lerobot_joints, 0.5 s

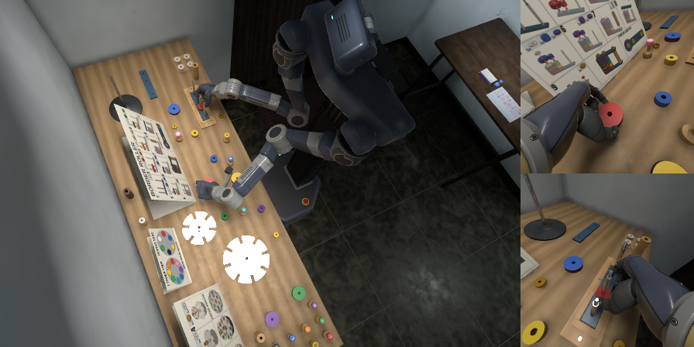R joints 78 -24 -42 112 -28 -52 56, 381 -378 64, 42 5 -91, 12 -99 0, 25, tips 15 19 125, 15 75 125, 6 44 74, -10 40 66, -21 39 60. L joints -53 48 91 70 -5 -76 -58, 508 0 30, -23 -35 -91, -84 54 0, 32, tips 15 -14 124, 15 -78 125, 6 -45 63, -10 -43 56, -22 -42 51. Torso joints 653. Base. Camera 656 430 1393, -26 -26 -93, -89 44 13
{"right_j1.pos": 77.9, "right_j2.pos": -23.5, "right_j3.pos": -41.8, "right_j4.pos": 112.4, "right_j5.pos": -27.7, "right_j6.pos": -52.0, "right_j7.pos": 55.8, "right_grip.pos": 26, "right_thumb_x.pos": 14.6, "right_thumb_y.pos": 19.1, "right_thumb_z.pos": 124.5, "right_index_x.pos": 15.3, "right_index_y.pos": 74.6, "right_index_z.pos": 125.4, "right_middle_x.pos": 6.1, "right_middle_y.pos": 43.7, "right_middle_z.pos": 74.1, "right_ring_x.pos": -9.7, "right_ring_y.pos": 40.2, "right_ring_z.pos": 66.1, "right_little_x.pos": -21.3, "right_little_y.pos": 39.0, "right_little_z.pos": 59.6, "left_j1.pos": -52.8, "left_j2.pos": 47.8, "left_j3.pos": 90.6, "left_j4.pos": 69.9, "left_j5.pos": -4.7, "left_j6.pos": -76.2, "left_j7.pos": -58.0, "left_grip.pos": 34, "left_thumb_x.pos": 14.5, "left_thumb_y.pos": -14.2, "left_thumb_z.pos": 124.0, "left_index_x.pos": 14.5, "left_index_y.pos": -78.3, "left_index_z.pos": 125.1, "left_middle_x.pos": 6.2, "left_middle_y.pos": -44.7, "left_middle_z.pos": 62.8, "left_ring_x.pos": -10.1, "left_ring_y.pos": -43.4, "left_ring_z.pos": 55.8, "left_little_x.pos": -22.1, "left_little_y.pos": -42.0, "left_little_z.pos": 50.8, "t1.pos": 652.5, "forward.pos": 0.0, "left.pos": 0.0, "turn_left.pos": 0.0}

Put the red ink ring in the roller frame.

{"right_j1.pos": 78.0, "right_j2.pos": -19.7, "right_j3.pos": -46.8, "right_j4.pos": 120.4, "right_j5.pos": -27.4, "right_j6.pos": -64.1, "right_j7.pos": 55.7, "right_grip.pos": 26, "right_thumb_x.pos": 14.7, "right_thumb_y.pos": 19.8, "right_thumb_z.pos": 124.5, "right_index_x.pos": 15.2, "right_index_y.pos": 74.3, "right_index_z.pos": 125.6, "right_middle_x.pos": 6.6, "right_middle_y.pos": 43.8, "right_middle_z.pos": 74.4, "right_ring_x.pos": -9.8, "right_ring_y.pos": 39.7, "right_ring_z.pos": 66.2, "right_little_x.pos": -21.2, "right_little_y.pos": 39.3, "right_little_z.pos": 59.2, "left_j1.pos": -56.6, "left_j2.pos": 50.1, "left_j3.pos": 89.3, "left_j4.pos": 75.4, "left_j5.pos": -6.7, "left_j6.pos": -79.0, "left_j7.pos": -53.4, "left_grip.pos": 18, "left_thumb_x.pos": 14.4, "left_thumb_y.pos": -23.1, "left_thumb_z.pos": 123.0, "left_index_x.pos": 16.1, "left_index_y.pos": -69.5, "left_index_z.pos": 124.4, "left_middle_x.pos": 6.3, "left_middle_y.pos": -44.7, "left_middle_z.pos": 62.7, "left_ring_x.pos": -10.2, "left_ring_y.pos": -43.6, "left_ring_z.pos": 55.5, "left_little_x.pos": -21.8, "left_little_y.pos": -42.1, "left_little_z.pos": 51.0, "t1.pos": 652.6, "forward.pos": 0.0, "left.pos": 0.0, "turn_left.pos": 0.0}
